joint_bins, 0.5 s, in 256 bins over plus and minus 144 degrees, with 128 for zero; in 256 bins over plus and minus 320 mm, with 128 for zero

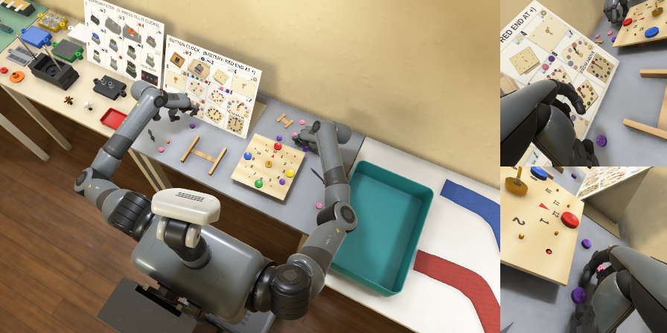R joints 59 21 -49 50 86 -62 -54, 679 -38 8, 0 -1 -100, 21 98 -1, 18, tips 17 22 107, 26 70 109, 6 44 75, -13 40 67. L joints 2 59 7 103 78 -72 -28, 531 430 109, 0 0 -100, -81 58 0, 23, tips 18 -19 108, 26 -74 109, 6 -44 75, -13 -40 66. Torso joints 608. Base. Camera -41 -221 1283, 38 24 -89, 48 -88 -4

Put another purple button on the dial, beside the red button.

128 127 128 126 128 129 127 47 128 129 128 128 128 128 128 128 128 128 128 128 128 128 128 128 128 128 128 62 128 128 128 128 128 128 128 128 128 128 128 128 128 128 128 128
